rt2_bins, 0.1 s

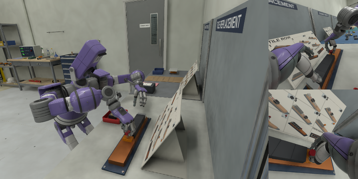R 597 -56 81, -1 1 -100, 100 6 -1, 21, tips 14 29 124, 24 64 125, 6 65 125, -10 43 56. L 514 136 137, 20 -50 -85, -88 29 -38, 86, tips 15 4 124, 24 -97 126, 7 -97 125, -10 -40 66. Base. Camera 1081 -535 561, -62 70 -35, 76 65 -5

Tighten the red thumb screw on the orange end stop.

0 128 128 128 129 127 86 238 128 128 128 128 128 128 128 128 128 128 128 128 128 128 128 128 128 128 26 128 128 128 128 128 128 128 128 128 128 128 128 128 128 128
